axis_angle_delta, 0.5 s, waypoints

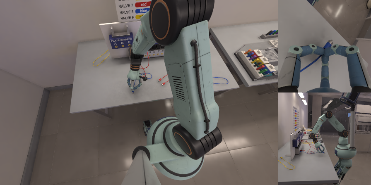R 302 199 48, -56 19 -81, -8 96 28, 1, tips 0 -9 131, 6 3 129, -8 6 132. Base. Head -9 68. Camera 28 201 661, 37 -6 -93, -16 -99 0

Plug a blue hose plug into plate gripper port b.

position: 2.3 0.5 2.3; rotation: -0.20 -0.27 -0.94 27.6; gripper: 0.0; thumb: 0.0 0.5 -0.3; index: -0.5 -0.2 -0.3; middle: 0.8 -0.6 -0.6
base: 0.0 0.0 0.0
